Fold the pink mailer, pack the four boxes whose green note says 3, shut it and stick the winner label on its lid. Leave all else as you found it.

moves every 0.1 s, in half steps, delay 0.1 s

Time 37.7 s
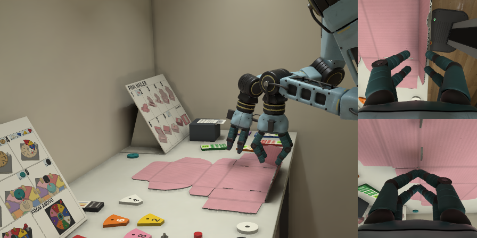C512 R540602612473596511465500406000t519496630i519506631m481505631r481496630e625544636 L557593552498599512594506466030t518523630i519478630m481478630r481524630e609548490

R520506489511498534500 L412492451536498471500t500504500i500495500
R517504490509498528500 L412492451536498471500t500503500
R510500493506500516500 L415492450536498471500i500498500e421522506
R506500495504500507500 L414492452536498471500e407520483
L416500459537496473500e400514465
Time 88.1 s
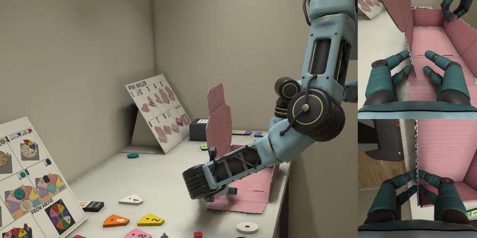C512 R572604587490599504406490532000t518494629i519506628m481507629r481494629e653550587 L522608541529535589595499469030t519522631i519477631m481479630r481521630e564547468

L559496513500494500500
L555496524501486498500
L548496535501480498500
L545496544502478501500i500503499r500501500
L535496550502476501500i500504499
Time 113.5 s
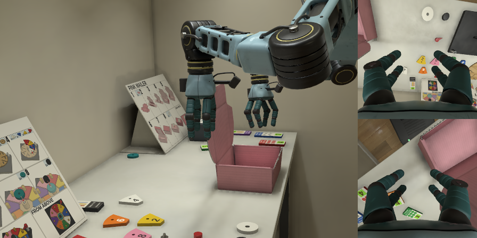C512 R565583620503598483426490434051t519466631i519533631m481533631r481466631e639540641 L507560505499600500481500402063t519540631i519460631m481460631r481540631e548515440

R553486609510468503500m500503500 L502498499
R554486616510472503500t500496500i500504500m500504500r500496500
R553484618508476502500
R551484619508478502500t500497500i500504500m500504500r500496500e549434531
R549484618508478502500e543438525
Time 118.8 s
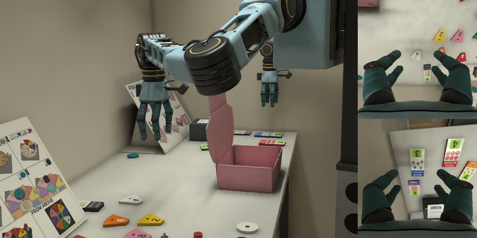C512 R588582711500600500464500407076t519454631i519546631m481545631r481454631e650515666 L479568531499600500470500405063t519540631i519460631m481460631r481540631e512521463

R501550498e500552500 L502554499e500554500
R501548496e500552500 L502550499e500552500
R502546499e500550500 L501546498e499550502
R502534499e502546501 L501534498e498546501
hold
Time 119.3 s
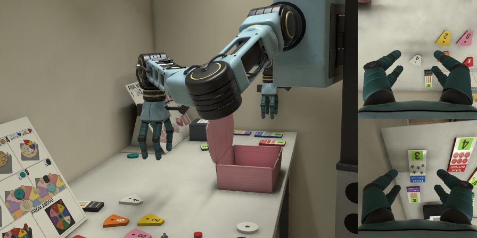C512 R588594711500600500464500407076t519454631i519546631m481545631r481454631e650527666 L479580531499600500470499405063t519540631i519460631m481460631r481540631e512533463

hold
hold
hold
hold
R501522498t500502500i500498500m500498500r500502500
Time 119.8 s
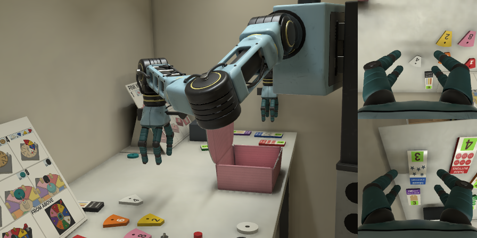C512 R588596711500600500464500407076t519454631i519546631m481545631r481454631e650530666 L479582531499600500470499405063t519540631i519460631m481460631r481540631e512536463

R499546498t500503500i500496500m500495500r500505500
R498574499t500508500i500487500m500487500r500513500
R498586499t500503500i500496500m500496500r500504500
R498578499t500499500i500502500m500503500r500498500
R499558498
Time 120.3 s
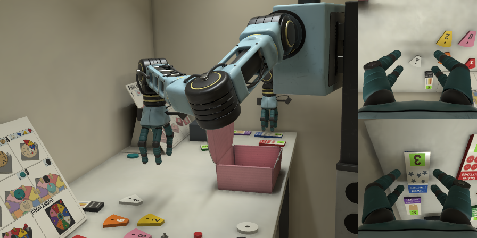C512 R588609711500600500464500407063t519460631i519538631m481538631r481462631e647534666 L479582531499600500470499405063t519540631i519460631m481460631r481540631e512536463

R501534498m500504500r500496500
R501516498
R501506498
hold
hold
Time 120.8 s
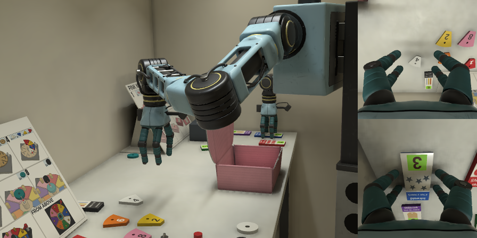C512 R588614711500600500464500407069t519457631i519542631m481542631r481458631e645538665 L479582531499600500470500405063t519540631i519460631m481460631r481540631e512536463

Rt500505500i500495500m500495500r500505500
hold
Rt500511500i500489500m500489500r500511500
Rt500512500i500488500m500488500r500512500
Rt500503500i500495500m500495500r500505500
Rt500508499i500486498m500486498r500513498
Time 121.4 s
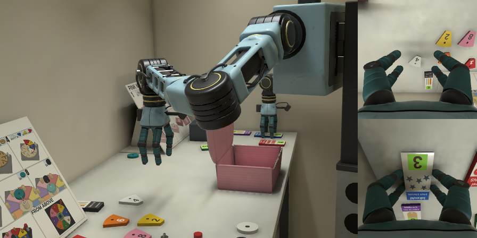C512 R587614711500600500465500407053t519466631i519536631m481535631r481466631e645538665 L478582531499600500470500405063t519540631i519460631m481460631r481540631e512537463

Rt500513497i500477495m500477495r500522495
Rt500515496i500476494m500476494r500524494
Rt500514497i500477495
hold
R504500499
R503480497
R503454497
R500418494
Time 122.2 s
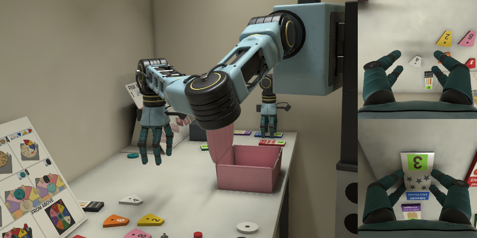C512 R588614711500600500464500407050t519467630i519534631m481534631r481467631e646537665 L478582531499600500470500405063t519540631i519460631m481460631r481540631e512537463

R496394484
R487392459499500498500e523464500
R478406433
R471436406497498495500
R466464388497498495500
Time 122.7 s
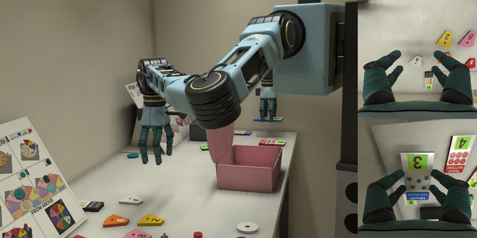C512 R586594705500600501464501407050t519467630i519534631m481534631r481467631e651529665 L479582531499600500470499405063t519540631i519460631m481460631r481540631e512537463

R461486376495500494500
R458496373495500494500
R458500371495500494500
R461502370495498494500
R463504368495500494500
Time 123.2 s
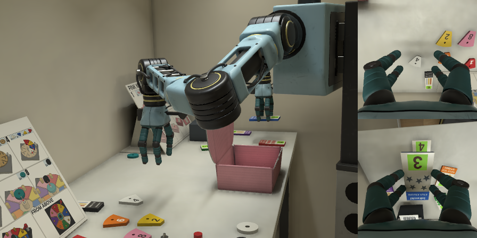C512 R577590680504600500465501406050t519467630i519534631m481534631r481467631e650529666 L479582531499600500470499405063t519540631i519460631m481460631r481540631e512537463

R463504368
R460500367497500497500
R455498368497498497500
R455496368497498497500e414584487
R457498369495498496500e406560495
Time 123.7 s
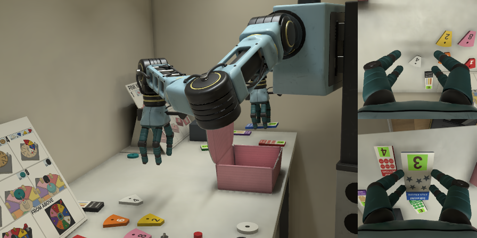C512 R569591652508600498465501406050t519467630i519534631m481534631r481467631e640540667 L479582531499600500470499405063t519540631i519460631m481460631r481540631e512537463

R458498371497498497500e398542501
R460500374e392534498
R462500374e389526495
R466500373499500504500e387520488
R466498373500500506500e384512483
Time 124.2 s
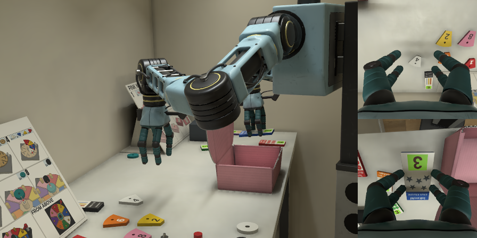C512 R559591623511599498466501406050t519467630i519534631m481534631r481467631e617551665 L478582531499600500470499405063t519540631i519460631m481460631r481540631e512537463

R468496374500500508500e378504475
R469496372501498511500e372494467
R469496372501498511500e369486457
R469496376501498511500e368472451
R471496385500500508500e378464448
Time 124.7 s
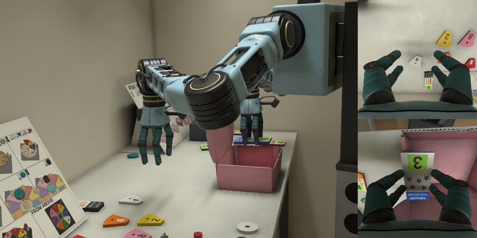C512 R551590596505600500467502406050t519467630i519534631m481534631r481467631e589552659 L478582531499600500470499405063t519540631i519460631m481460631r481540631e512537463

R480498413498500508500e410466457
R487498444e444474471
R495498474
R500498492498500501500
R502500499
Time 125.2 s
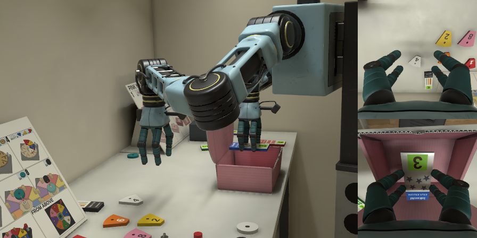C512 R547590578500600501467501406050t519467630i519534631m481534631r481467631e570546650 L478582531499600500470500405063t519540631i519460631m481460631r481540631e512537463

hold
hold
hold
hold
R503500503
hold
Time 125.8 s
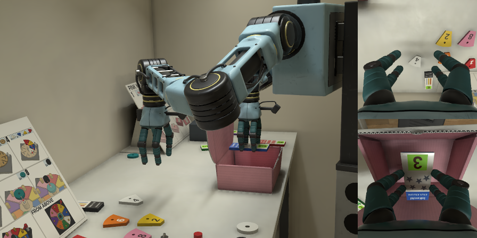C512 R546590578500600500467500406050t519467630i519534631m481534631r481467631e570546650 L478582531499600500470500405063t519540631i519460631m481460631r481540631e512537463

hold
hold
R504522499
R504548499
R503582497
R501602498
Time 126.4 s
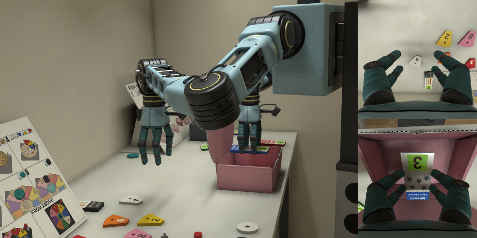C512 R547594578500600500467500406050t519467630i519534631m481534631r481467631e571547650 L478582531499600500470500405063t519540631i519460631m481460631r481540631e512537463

R502596499
R504576499t500510499i500482497m500482497r500517497
R504550499t500503499i500494499m500494499r500506499
R502530499t500499500i500501500m500501500r500499500
R502516501t500497500i500503500m500503500r500497500
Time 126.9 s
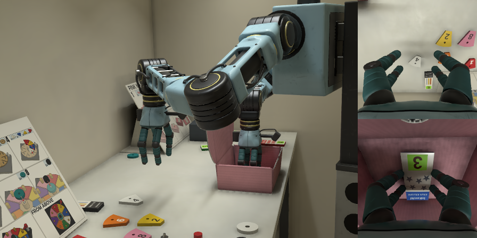C512 R547612578500600501467501406051t519467630i519534631m481534631r481467631e575552648 L478582531499600500470500405063t519540631i519460631m481460631r481540631e512537463

Rt500495500i500505500m500505500r500495500
Rt500492500i500509500m500509500r500492500
Ri500510500m500509500r500491500
Rt500497500i500509500m500509500r500491500
R502502501i500507500r500492500
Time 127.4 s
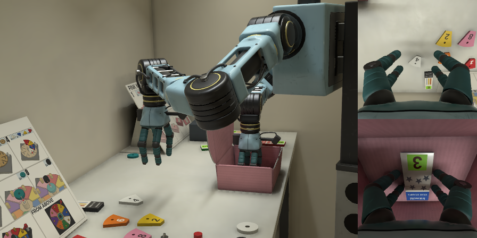C512 R547614577500600500467500405066t519458630i519540631m481540631r481461631e576553648 L478582531499600500470500405063t519540631i519460631m481460631r481540631e512537463

Rm500505500
Rt500500501r500496501
R502498501m500502501
R502490501i500500501m500499501r500499501
R502462501t500502500i500497500m500497500r500502500
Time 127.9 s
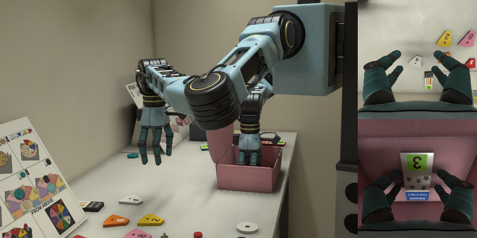C512 R547614577500600500467500405073t519458631i519547631m481547631r481454631e575553648 L478582531499600500470500405063t519540631i519460631m481460631r481540631e512537463

R503428503t500507500i500489501m500489500r500511500
R507402510t500512499i500481499m500482499r500519499
R511394528501500498500t500498500i500499500m500499500r500501500
R518412559499500496500
R526440591500500494500
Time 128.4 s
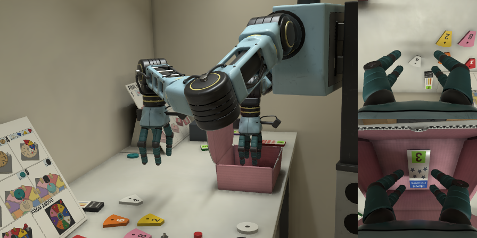C512 R547599579500600500467500406053t519466631i519534631m481535631r481466631e574549651 L478582531499600500470500405063t519540631i519460631m481460631r481540631e512537463

R531470615498500493500t500497500
R533488628498500491500
R534494633498500491500
R534494633498500491500
R535494631498500491500
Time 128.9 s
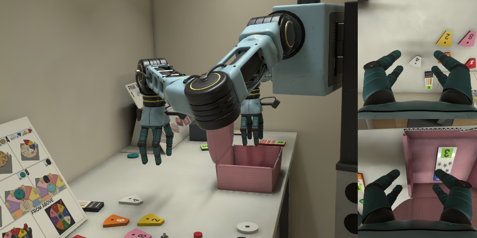C512 R553591603504600498467499406068t519458631i519542631m481542631r481458631e591540669 L478582531499600500470500405063t519540631i519460631m481460631r481540631e512537463

R535496629500500492500
R535498629500500494500
R531500628500500494500t500498500i500502500m500502500r500498500
R525502628
R519504628t500498500
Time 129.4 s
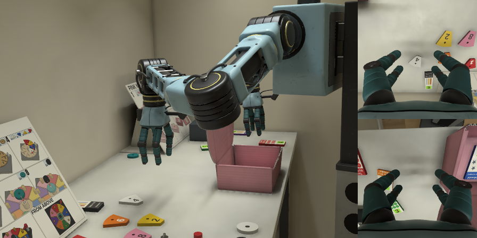C512 R560591631510599496467499405068t519458631i519542631m481542631r481458631e617527678 L478582531499600500470500405063t519540631i519460631m481460631r481540631e512537463

R513504627502500501500
R505506626503500503500
R501506625503500505500
R500506627505500506500
R500508627505500506500
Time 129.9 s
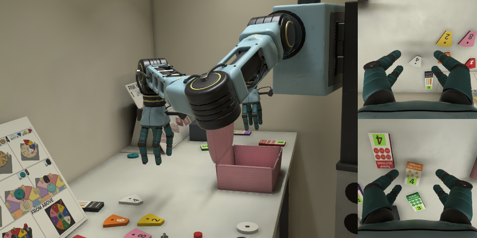C512 R562592659509599496467499405071t519456631i519543631m481543631r481456631e630519678 L479582531499600500470500405063t519540631i519460631m481460631r481540631e512537463

R500508629505500506500
R498508629505500506500
R497508630505500506500e486496504
R497508630505500506500
R497510630505500506500
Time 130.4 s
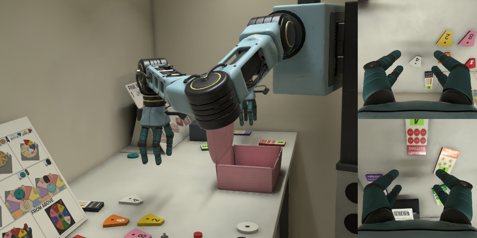C512 R562594688506600497468499405071t519456631i519544631m481543631r481456631e632518677 L479582531499600500470500405063t519540631i519460631m481460631r481540631e512537463

R498510627505500506500
R497508624505500506500
R497506616505500506500
R496506605505500506500
R498504577
